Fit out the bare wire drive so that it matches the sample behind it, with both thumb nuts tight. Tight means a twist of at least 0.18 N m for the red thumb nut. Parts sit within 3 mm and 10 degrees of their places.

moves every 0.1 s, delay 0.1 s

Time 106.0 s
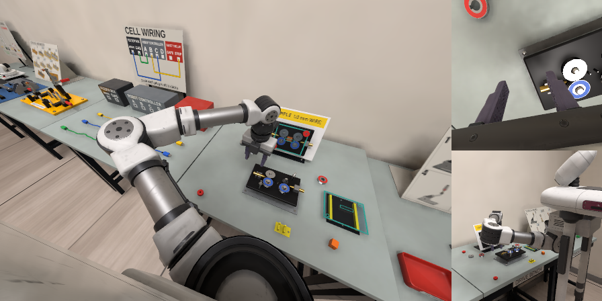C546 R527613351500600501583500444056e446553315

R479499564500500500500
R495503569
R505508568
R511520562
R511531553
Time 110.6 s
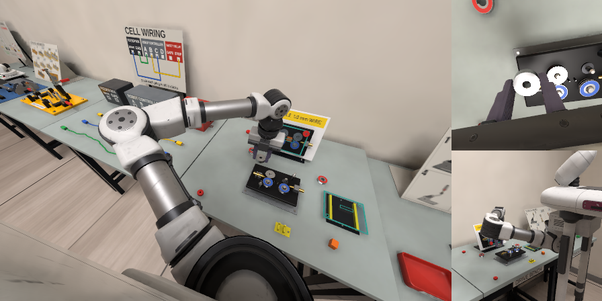C546 R537608345500600502593501463035e452547318

R546508468499496499500
R532509477
R517512488500499499500
R506515495
R501511499
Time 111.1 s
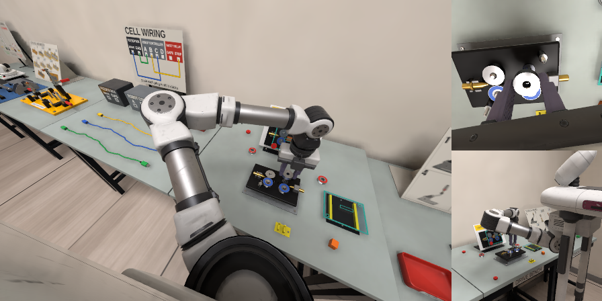C546 R557612330500600501595500468035e467545326

hold
R500500500
hold
R500500500500499500500
R500501500500498500500
R501502500500496500500
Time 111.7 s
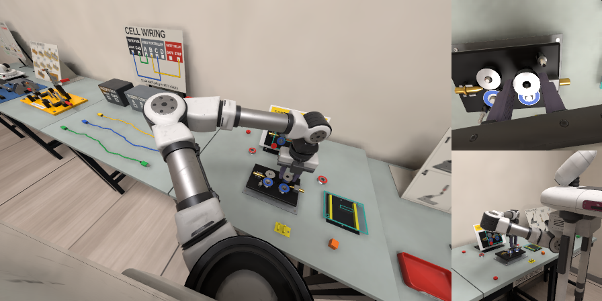C546 R557615329501600501595500469035e468546327

R501503500
R500503501
R499503500
R499504500
R500505499e501505502
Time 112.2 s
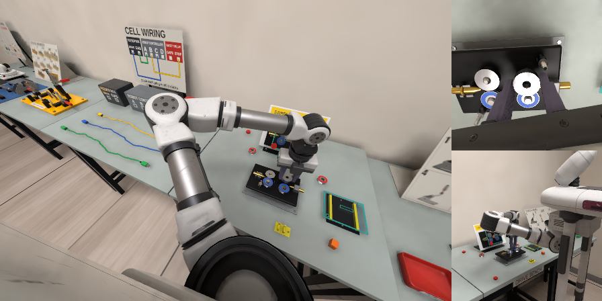C546 R557616329501600501596500472035e468546327

R500507500e502507503
R500508499
R500507499
R499506499
R499506499
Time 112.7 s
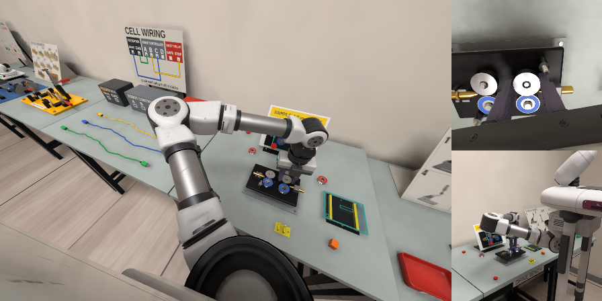C546 R558620330501600501596500472035e468549328

hold
hold
R499502499500500501514
R499502499500500501505
hold
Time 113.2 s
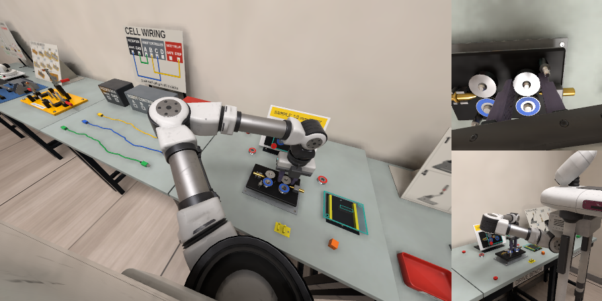C546 R558621330500600501596500472035e468549328

hold
hold
hold
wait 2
R500490500
R499480500
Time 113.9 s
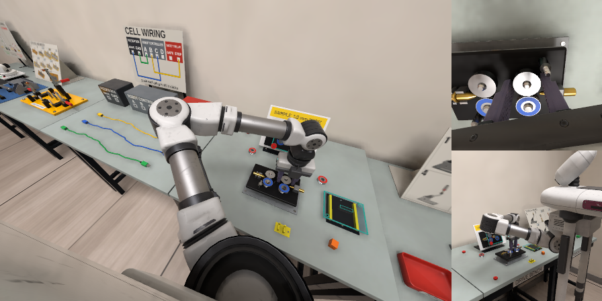C546 R557621329500600501596500472040e468549328

R500478498
R504483492500501500504
R513488478499504500500
R521492462499506500500
R528497448500509500500
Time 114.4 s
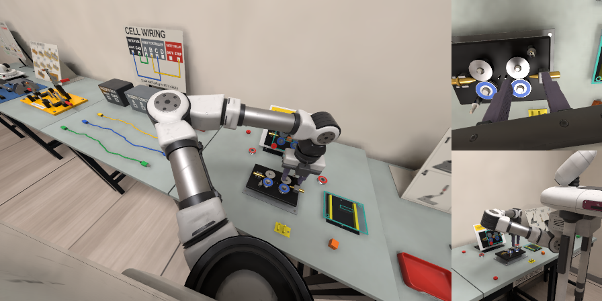C546 R560612323500600501595500469044e470544327

R531501441500512500497e543509518
R533505437500514500500e554515520
R533511438500514500500e560512517
R530520443500513500507
R526527450499511499500
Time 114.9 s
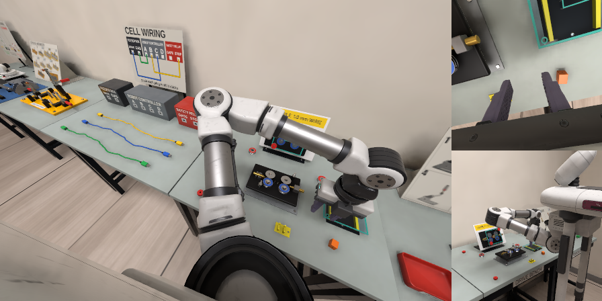C546 R575615293500600501586501449041e494546334

R519526464499507499500
R512520477499504499500
R506511489
R502504496500501500500
hold
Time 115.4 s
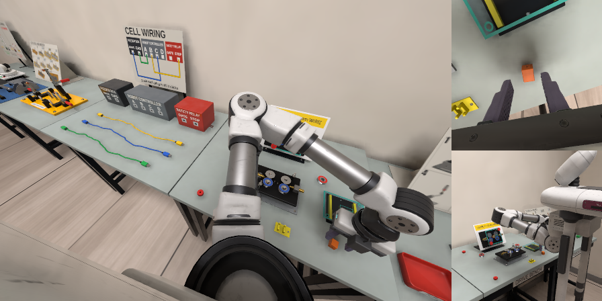C546 R582625279500600501581500441041e514550336

R500500501
hold
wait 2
R501506500500502500500
R503512499500505500500
R502513499500505500500
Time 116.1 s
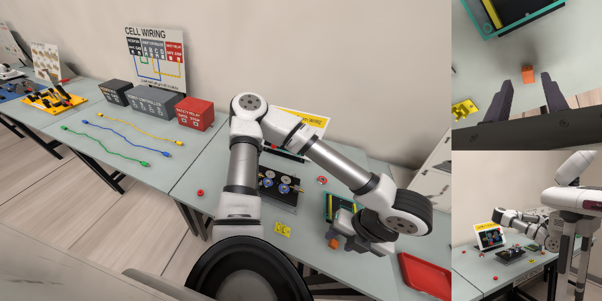C546 R583626279500600501580500439041e515550336

R501510500500503500500
R499506500
R500503500
hold
R500501500
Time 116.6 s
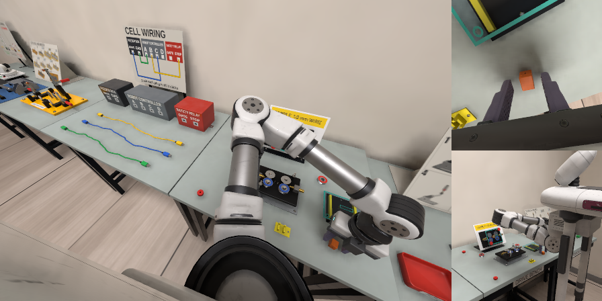C546 R583630279500600501577500436041e516552336

R500500500500500500460
R500500500500500500460
R500500500500500500460
hold
R500500500500500500461
hold
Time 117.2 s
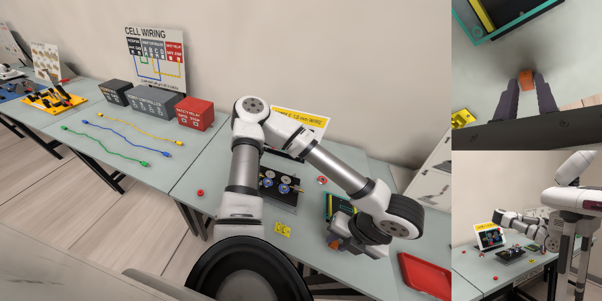C546 R583630279500600501577500436018e516553336

hold
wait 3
R500491500500502500500
R499479502500505500500
R495465508500512500500
R488457516500520500500
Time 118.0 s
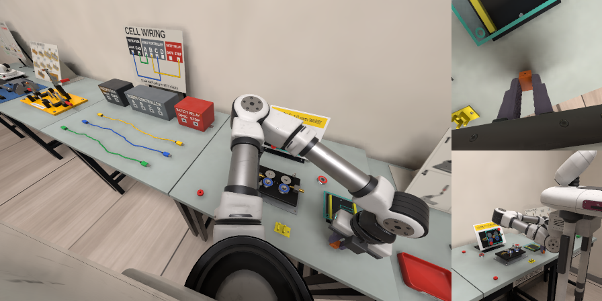C546 R583626279500600501575500434016e515551336

R479458529500529500500
R471466540500535500500e444509500
R466478548499539501500
R463488552500541501500
R462495555500541501500
